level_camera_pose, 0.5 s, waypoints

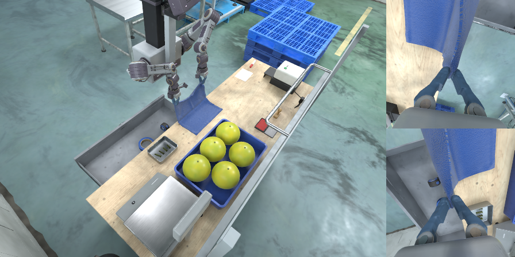R -39 1004 990, 10 99 -8, 77 -13 -62, 4. L 139 1004 1212, 10 99 -8, -77 12 63, 3. Base. Camera 2069, 6 79 62, 100 -7 0
R490751497510599492577487438004 L535751553510599492423512563003 B500500500

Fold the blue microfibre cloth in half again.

R514768480501600499578499437006 L559768536500600500423500563000
